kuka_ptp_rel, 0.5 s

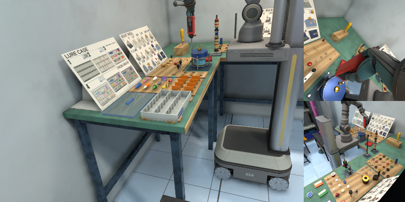R joints 0 7 24 108 -36 84 125, 406 34 1075, 1 1 -100, 0 -100 -1, 36, tips 11 13 104, 17 61 105, 2 62 105. Torso joints 586. Base. Camera 59 1432 1223, 40 -82 -42, -91 -39 -11

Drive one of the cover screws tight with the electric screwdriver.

PTP_REL {A1 -0.13, A2 0.88, A3 -0.15, A4 0.92, A5 -0.47, A6 -1.33, A7 1.11}
GRIP(20.5)
